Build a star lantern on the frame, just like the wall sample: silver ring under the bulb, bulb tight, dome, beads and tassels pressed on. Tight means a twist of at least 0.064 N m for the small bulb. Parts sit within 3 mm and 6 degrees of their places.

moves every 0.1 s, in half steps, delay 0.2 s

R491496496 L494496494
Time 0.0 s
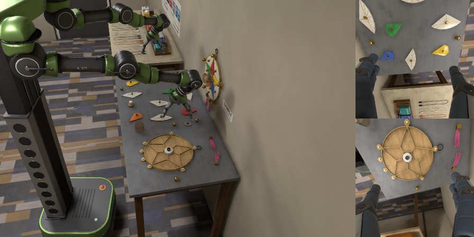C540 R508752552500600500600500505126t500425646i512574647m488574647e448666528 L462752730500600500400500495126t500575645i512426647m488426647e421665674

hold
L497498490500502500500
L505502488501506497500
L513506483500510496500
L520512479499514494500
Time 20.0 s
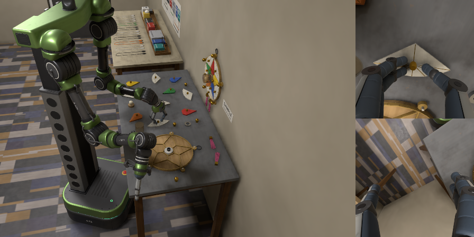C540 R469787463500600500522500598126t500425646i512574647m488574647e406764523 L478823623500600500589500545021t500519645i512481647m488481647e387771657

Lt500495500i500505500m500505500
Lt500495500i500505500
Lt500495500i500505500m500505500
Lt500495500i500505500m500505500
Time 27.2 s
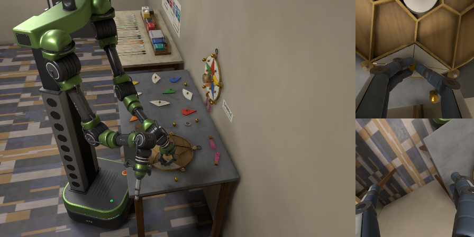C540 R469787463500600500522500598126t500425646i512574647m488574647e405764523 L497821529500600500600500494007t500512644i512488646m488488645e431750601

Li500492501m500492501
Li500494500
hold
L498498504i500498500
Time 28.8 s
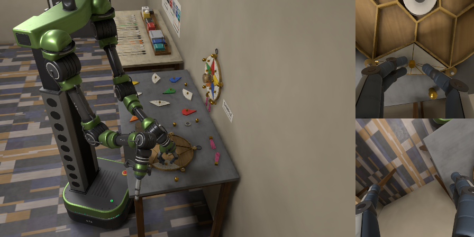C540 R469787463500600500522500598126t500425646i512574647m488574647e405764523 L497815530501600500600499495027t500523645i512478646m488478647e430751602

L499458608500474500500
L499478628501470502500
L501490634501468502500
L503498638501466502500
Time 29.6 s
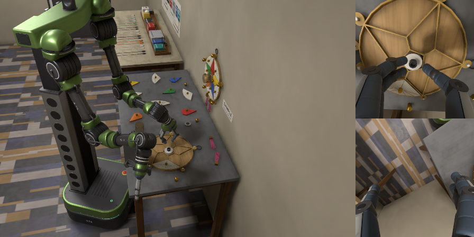C540 R469787463500600500522500598126t500425646i512574647m488574647e406764523 L497808568501600499596500527027t500523645i512478646m488479647e421765626

L489498634503466501500
L485500635503468501500
L478502636500468500500
L473504635500466500500
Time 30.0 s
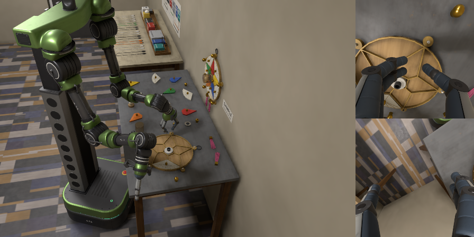C540 R469787463500600500522500598126t500425646i512574647m488574647e406764523 L496808594500600499588500548027t500523645i512478646m488479647e415769637

L471502631502466499500
L470500630503466501500
L468500631503468501500
L466502634501466502500
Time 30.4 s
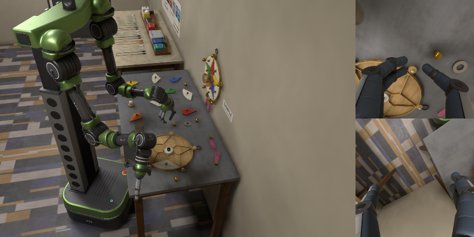C540 R469787463500600500522500598126t500425646i512574647m488574647e406764523 L492808614501600499578500562027t500523645i512478646m488479647e405771646

L462502636500466500500
L459500634502466499500
L453498633502468499500
L448496631503468501500
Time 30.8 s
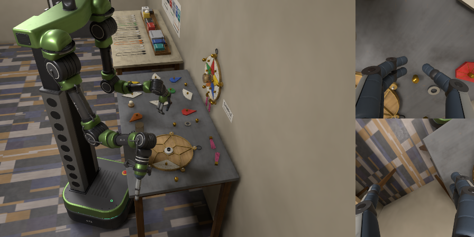C540 R469787463500600500522500598126t500425646i512574647m488574647e406764523 L485808640500600499562501578027t500523645i512478646m488479647e395771652

L441494628503468501500
L434494623503466501500
L429496619502466499500
L429500619502466499500
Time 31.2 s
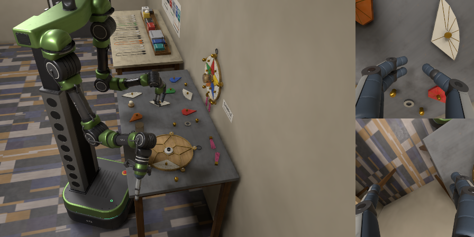C540 R469787463500600500522500598126t500425646i512574647m488574647e406764523 L476808659500600499548500588027t500523645i512478646m488479647e384770652

L432504620502468499500
L431506622501468502500
L430506621501466502500
L428506617503466501500
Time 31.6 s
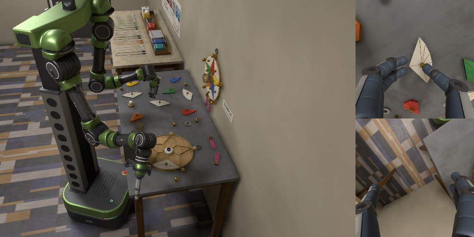C540 R469787463500600500522500598126t500425646i512574647m488574647e406764523 L464808680501600499529501596027t500523645i512478646m488479647e376769646

L423506613503466501500
L417504615503468501500
L411502613503468501500
L410500607503468501500
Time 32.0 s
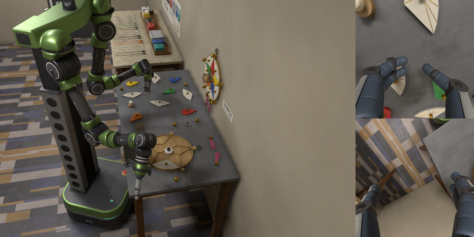C540 R469787463500600500522500598126t500425646i512574647m488574647e406764523 L451809699501600499509501600027t500523645i512478646m488479647e377768638

L409498601503466501500
L409496601501466502500
L407496602501466502500
L408496599501468502500
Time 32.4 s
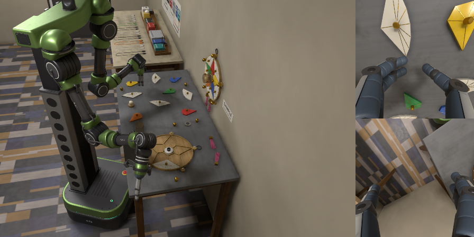C540 R469787463500600500522500598126t500425646i512574647m488574647e406764523 L434809719501600499487501599027t500523645i512478646m488479647e385769634

L412502592501470502500
L426508579501474502500
L443516564501480502500
L460524547501486502500
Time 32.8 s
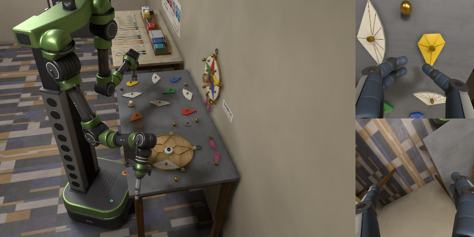C540 R469787463500600500522500598126t500425646i512574647m488574647e406764523 L421809733501600499471501596027t500523645i512478646m488479647e393771639

L476528530503492501500
L486530515503496501500
L491526505
L496516500
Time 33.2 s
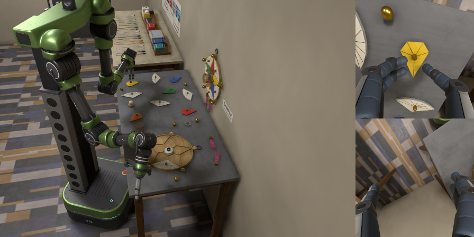C540 R469787463500600500522500598126t500425646i512574647m488574647e406764523 L416814739501600500465500594027t500523645i512478646m488479647e395771642

hold
hold
hold
L498502501
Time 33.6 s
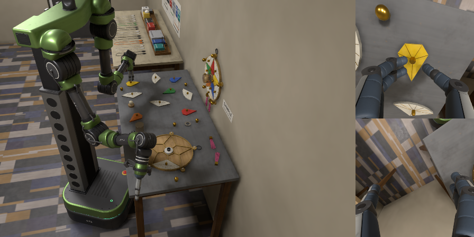C540 R469787463500600500522500598126t500425646i512574647m488574647e406764523 L415815739501600500465500594027t500523645i512478646m488479647e395771641

L499506498
L499512498498498501500
L499514498
L499514498
L498516501
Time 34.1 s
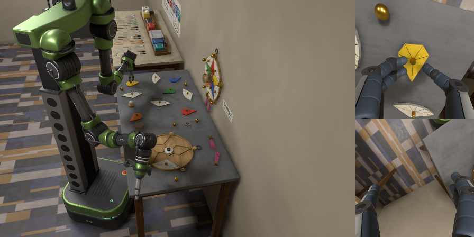C540 R469787463500600500522500598126t500425646i512574647m488574647e406764523 L415817739500600500464500593027t500523645i512478646m488479647e395771641

L497516499
L498514501
L499512498
L500510500
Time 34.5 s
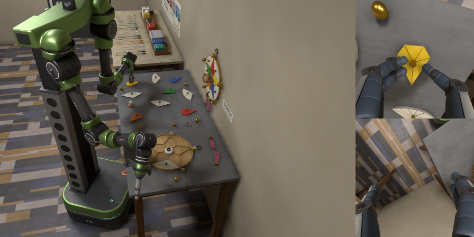C540 R469787463500600500522500598126t500425646i512574647m488574647e406764523 L415820739500600499464501593027t500523645i512478646m488479647e395771641

L499510498
L498506501
hold
hold
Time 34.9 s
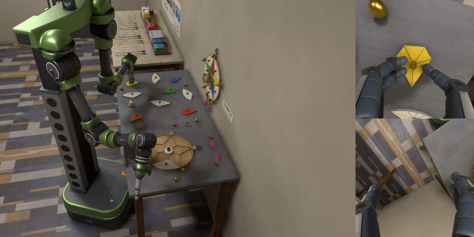C540 R469787463500600500522500598126t500425646i512574647m488574647e406764523 L416822738500600500464500593027t500523645i512478646m488479647e395771641

hold
Lt500496500i500505500m500505500
hold
Lt500496500m500505500
Lt500496500i500505500m500505500
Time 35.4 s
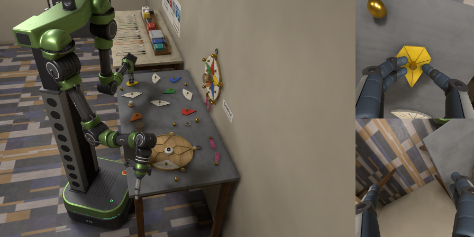C540 R469787463500600500522500598126t500425646i512574647m488574647e406764523 L416822739500600500464500593022t500520645i512481647m488481647e395771641

Lt500496500i500505500m500505500
Lt500496500i500505500m500505500
Lt500496500i500505500m500505500
Lt500496500i500505500m500505500
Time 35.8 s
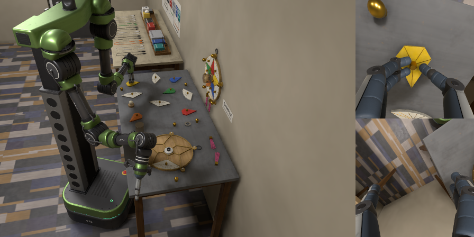C540 R469787463500600500522500598126t500425646i512574647m488574647e406764523 L416822739500600500464500593011t500515645i512487647m488487647e395771641

Lt500496500i500505500m500505500
Lt500496500i500505500m500505500
Lt500499499i500501499m500502499
Lt500494497i500505497m500505497
Lt500489495i500508496m500508496
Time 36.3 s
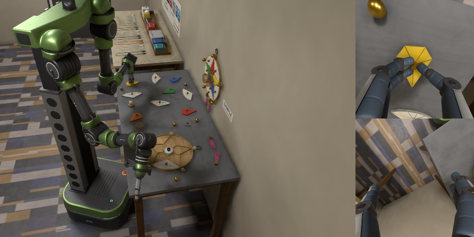C540 R469787463500600500522500598126t500425646i512574647m488574647e406764523 L416821739500600500464500593005t500513646i512491647m488491647e395771641

Lt500487494i500509496m500509496
Lm500509496
Li500509496
hold
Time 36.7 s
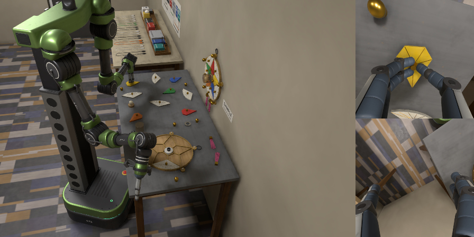C540 R469787463500600500522500598126t500425646i512574647m488574647e406764523 L416822739500600500464500593002t500511644i512491646m488492646e395771641

hold
L498486501
L498472501
L500448500
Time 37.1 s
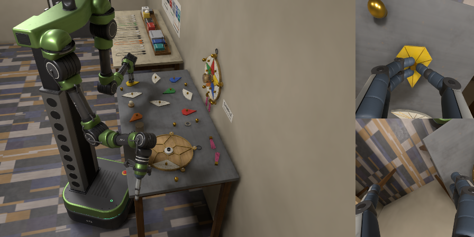C540 R469787463500600500522500598126t500425646i512574647m488574647e406764523 L416821739500600500464500593002t500510644i512491646m488492646e395771641

L507434491500502500500
L527428468500508500500
L550434440500516500500
L568456415500522500500
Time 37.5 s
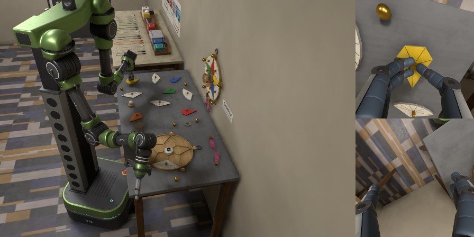C540 R469787463500600500522500598126t500425646i512574647m488574647e406764523 L416813738500600500465500594002t500510644i512491646m488492646e394771641

L577476403500524500500
L580494396500524500500
L584500394499524498500
L587504395497526499500
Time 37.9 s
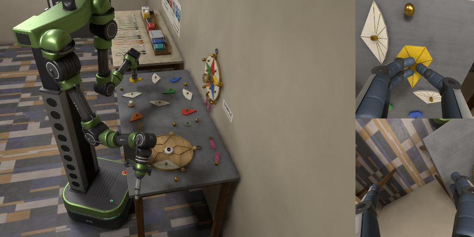C540 R469787463499600500522500598126t500425646i512574647m488574647e406764523 L428805724499600501477499597002t500510644i512491646m488492646e387770635

L590504398497526499500
L587502395497526499500
L584500390499526498500
L579498386499526498500
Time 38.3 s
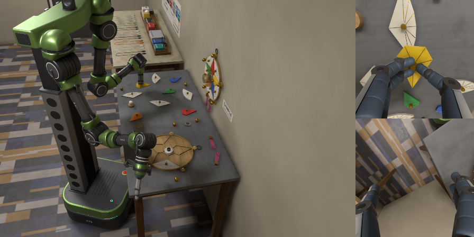C540 R469787463500600500522500598126t500425646i512574647m488574647e406764523 L445806703499600501493499600002t500510644i512491646m488492646e378768637

L577498382497526499500
L577500382496526498500
L574504382496526498500
L570506382497526499500
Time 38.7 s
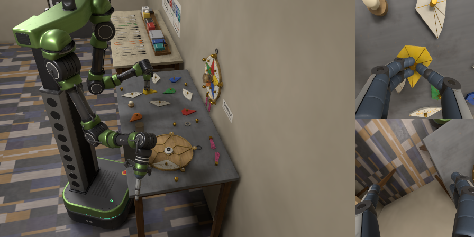C540 R469787463500600500522500598126t500425646i512574647m488574647e406764523 L459805684499600501509499600002t500510644i512491646m488492646e376769645

L570504382497526499500
L568500380497524499500
L567498379497524499500
L562498377497526499500
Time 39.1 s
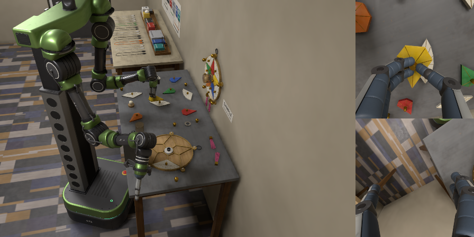C540 R469787463499600500522500598126t500425646i512574647m488574647e406764523 L470806666500600501522499598002t500510644i512491646m488492646e384770652

L555500374497526499500
L549500371497526499500
L548500369497526499500
L545500369497526499500
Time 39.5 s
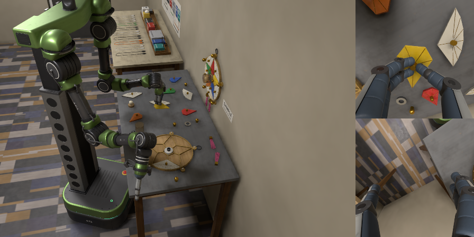C540 R469787463499600500522500598126t500425646i512574647m488574647e406764523 L481806642500600501538499592001t500510644i512492646m488492646e395772651

L548500369497526499500
L548500369498526501500
L548500369498526501500
L545500369499526498500
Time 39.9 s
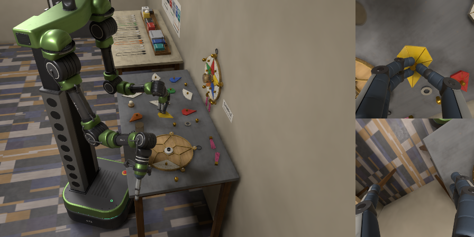C540 R469787463500600500522500598126t500425646i512574647m488574647e406764523 L489806622500600501550500586001t500510644i512492646m488492646e408771645

L541500369499526498500
L534502368497526499500
L528500367497524499500
L524498365497524499500
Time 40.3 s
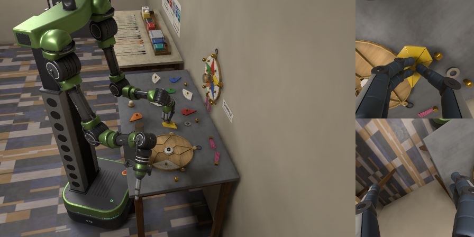C540 R469787463500600500522500598126t500425646i512574647m488574647e406764523 L497806596500600501565499576001t500510644i512492646m488492646e419768634

L520496365497526499500
L518498366497526499500
L517500369500526500500
L519500372500524500500
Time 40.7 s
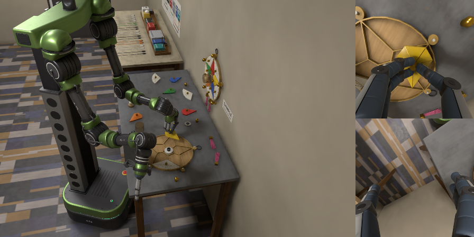C540 R469787463500600500522500598126t500425646i512574647m488574647e406764523 L501806575500600500574500567001t500510644i512492646m488492646e427762621

L520502377499524498500
L518514394497520499500
L513526413497516499500
L510536446497512499500
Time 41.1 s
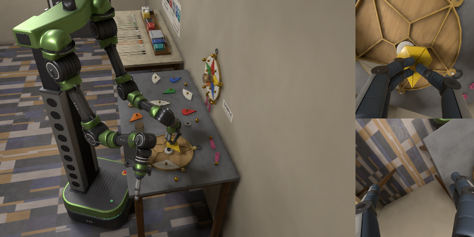C540 R469787463500600500522500598126t500425646i512574647m488574647e405764523 L505807553500600501583500556001t500510644i512492646m488492646e435752607

L506540471
L502536492
L499528498
L498516501
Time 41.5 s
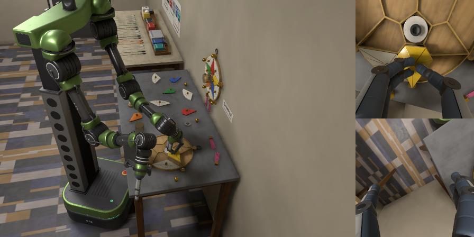C540 R469787463500600500522500598126t500425646i512574647m488574647e405764523 L507813543500600501587500550001t500510644i512492646m488492646e438747601

hold
hold
L498498504
hold
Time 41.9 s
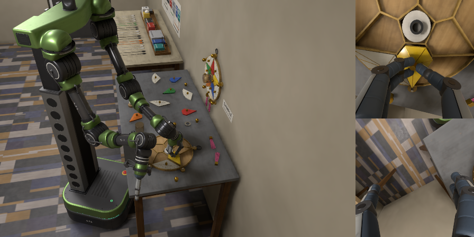C540 R469787463500600500522500598126t500425646i512574647m488574647e405764523 L507817543500600500587500550001t500510644i512492646m488492646e438746601

hold
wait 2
L499500503
L498502501
L498504501
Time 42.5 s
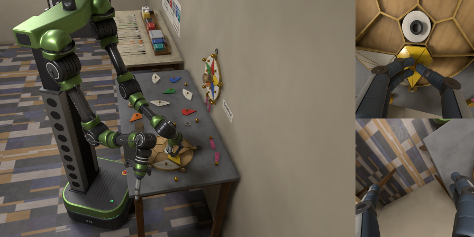C540 R469787463500600500522500598126t500425646i512574647m488574647e405764523 L507817543500600500587500550001t500510644i512492646m488492646e438747601

L498506504
L498506504
L498506504
L499504503
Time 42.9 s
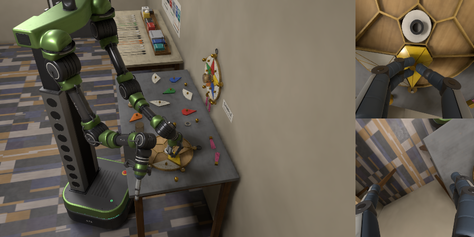C540 R469787463500600500522500598126t500425646i512574647m488574647e405764523 L507818543500600500587500550001t500510644i512492646m488492646e438746601

L498504501
L498506501
L498506501
L497506502
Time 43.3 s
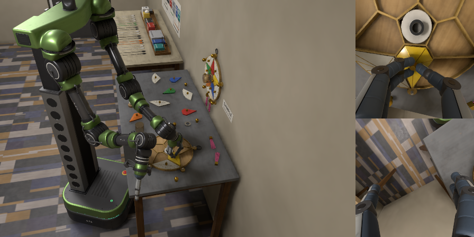C540 R469787463500600500522500598126t500425646i512574647m488574647e405764523 L507819543500600500587500550001t500510644i512492646m488492646e438746600

L499498503
hold
hold
hold
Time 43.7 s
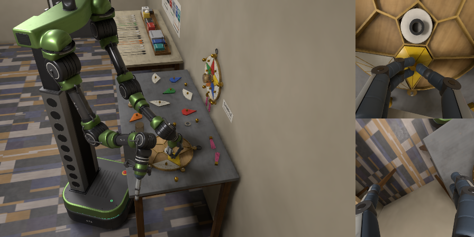C540 R469787463500600500522500598126t500425646i512574647m488574647e405764523 L507820543500600500587500550001t500510644i512492646m488492646e438746600

hold
L497498502
Lt500490496
Lt500493497i500505498m500505498
